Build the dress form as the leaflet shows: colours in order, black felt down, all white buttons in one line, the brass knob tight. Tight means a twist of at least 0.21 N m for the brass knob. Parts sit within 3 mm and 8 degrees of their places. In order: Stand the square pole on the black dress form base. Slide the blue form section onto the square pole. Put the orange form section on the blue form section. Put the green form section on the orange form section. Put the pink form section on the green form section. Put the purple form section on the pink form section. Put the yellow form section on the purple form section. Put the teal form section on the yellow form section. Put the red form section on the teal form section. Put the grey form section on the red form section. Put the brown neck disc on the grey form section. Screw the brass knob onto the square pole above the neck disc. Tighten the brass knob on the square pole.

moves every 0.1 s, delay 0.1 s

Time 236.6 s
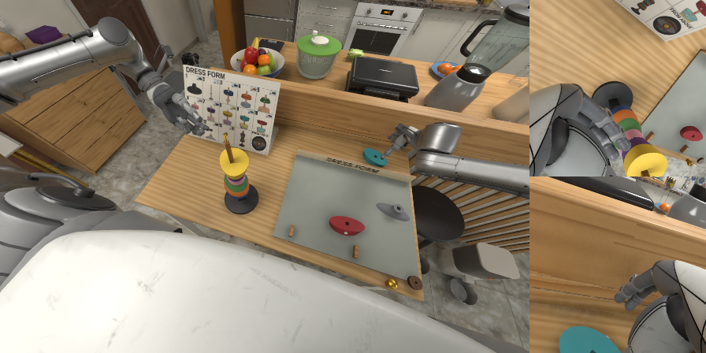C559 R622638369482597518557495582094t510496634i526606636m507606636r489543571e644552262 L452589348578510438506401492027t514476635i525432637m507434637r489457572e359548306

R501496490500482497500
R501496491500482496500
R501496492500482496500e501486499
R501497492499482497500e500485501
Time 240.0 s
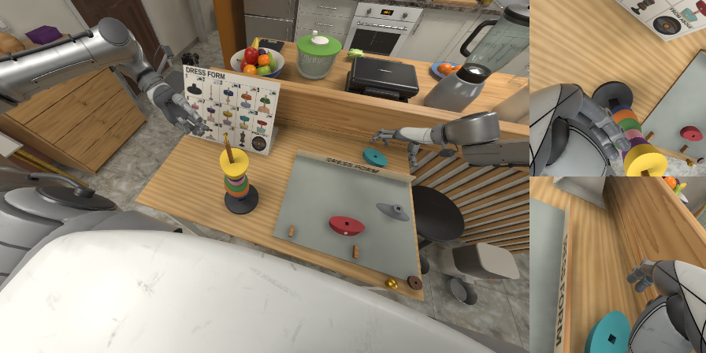C559 R622638360500600500434500575104t506463617i525640614m507637617r487626618e637533275 L452589348578510438506401491027t514476635i525432637m507434637r489457572e359548306

Rr501509494
R500500500t500500499i500499501m500498502r501499502
R499503509t500504503i500495505m500493507r500494506e495510509
R499506519t501507506i500492508m500490510r500490509e492520515
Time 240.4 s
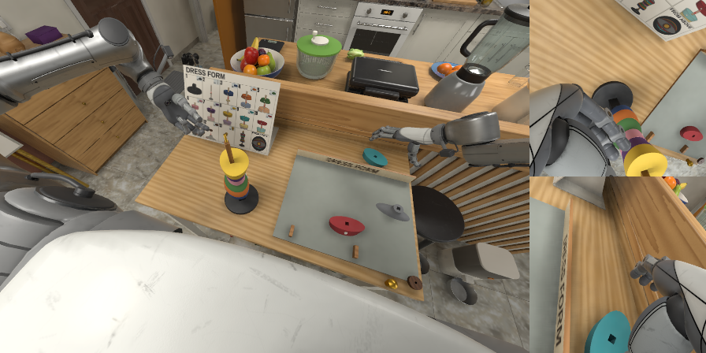C559 R622638360500600500434500576104t506462615i525641613m507640614r489641611e637534277 L452589348578510438506401491027t514476635i525432637m507434637r489457572e359548306

R500506520t501509509i500490510m500489510r500489509e491519515
R500504514t501512509i500489510m500489509r500489509e493514511
R500501508t501506504i500489508m500494504r500495504e496510506
R500500502t500503502i500494504m500495503r500495504e498507503
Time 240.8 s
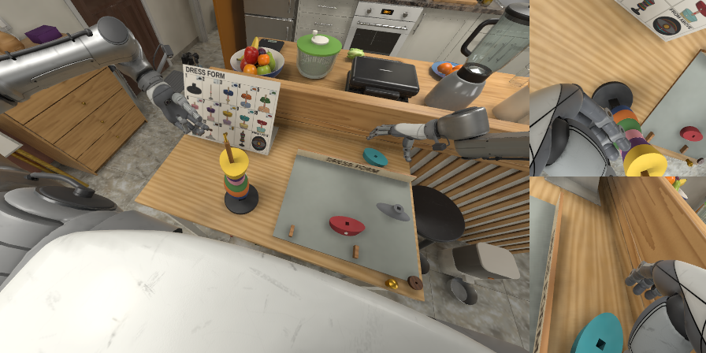C559 R622640368500600499434500575104t507473625i525629625m507627627r489628622e634540281 L452589348578510438506401492027t514476635i525432637m507434637r489457572e359548305

R500499500i500496502e498505503
Re498504503
Rt500501500i500499501
Rt500501500
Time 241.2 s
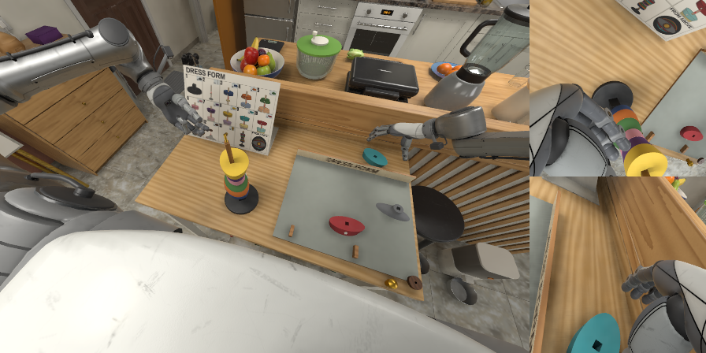C559 R622641369500600500434500575104t507475627i525624628m507624629r489624625e634540281 L452589348578510438506401491027t514476635i525432637m507434637r489457572e359548306

Rt500503500
Rt500499499i500499500
R499504500t500499499
R497514502t500501500
R496523502t500505502i500498501m500499500
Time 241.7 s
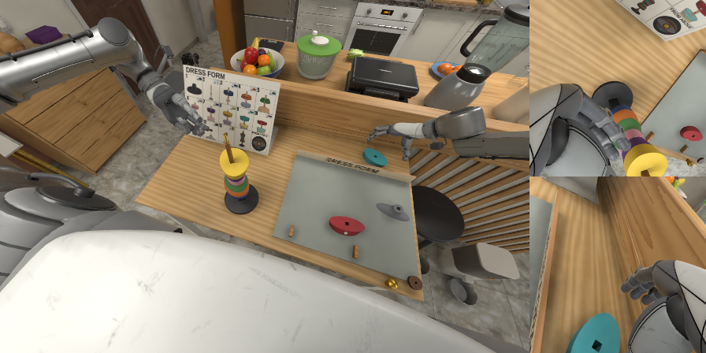C559 R622642369500600500434500575104t507476626i525623628m507624629r489624625e633543282 L452589348578510438506401491027t514476635i525432637m507434637r489457572e359548306

R497528502t500501500i500501500m499500500
R498528501t500502501i500501500
R499524499501500500500t500499500m500501500
R500518498
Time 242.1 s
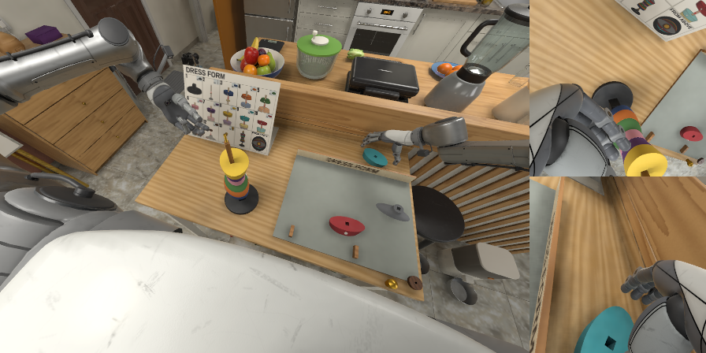C559 R620654370500600499434500575104t508479627i525623628m506623629r489624625e631553284 L452589348578510438506401491027t514476635i525432637m507434637r489457572e359548305

R500512499
R500508499
R500504499
R500502498
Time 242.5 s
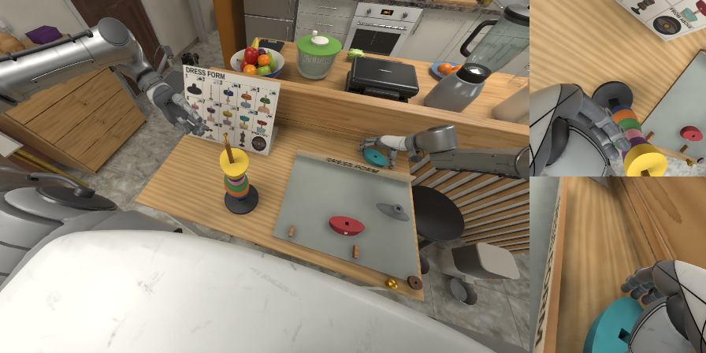C559 R620660370500600500434500575104t507478627i525623628m507624629r489624625e630557285 L452589348578510438506401491027t514476635i525432637m507434637r489457572e359548306

hold
hold
hold
Rt500501500i500497502m500497502r500496502
Rt501504501i500493504m500493504r500493504
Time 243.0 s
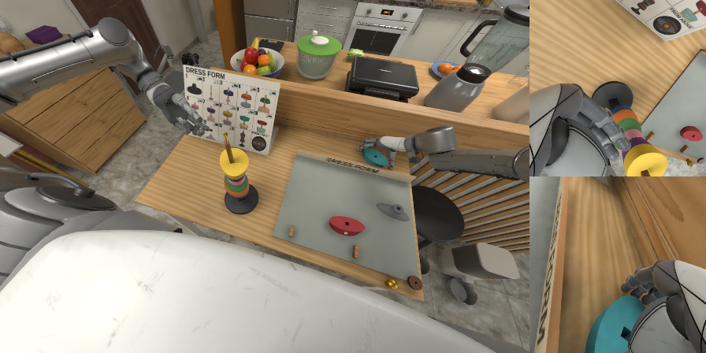C559 R620660370500600500434500575104t507479627i525623629m507624629r489623625e630557284 L452589348578510438506401491027t514476635i525432637m507434637r489457572e359548306

Rt501508504i500490506m500490506r500490506
Rt501509505i500489505m500489504r500489504
Rt501510505i500489503m500489503r500489502
R500500499t500501500i500496501m500495501r500496501
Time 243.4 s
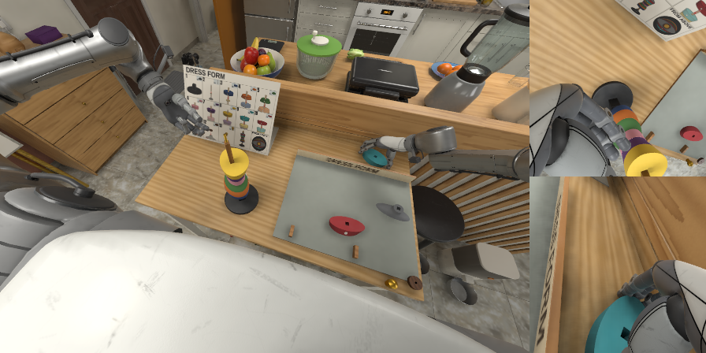C559 R620660370500600500434500575104t508486632i525611635m506612635r489610631e631557284 L452589348578510438506401491027t514476635i525432637m507434637r489457572e360548306

Rt499489495r500496500
Rt500507502i500497501m500498501r500496500
Rt500513504i500493502m500496501r500498500
Rt501519506i500492502m500496501
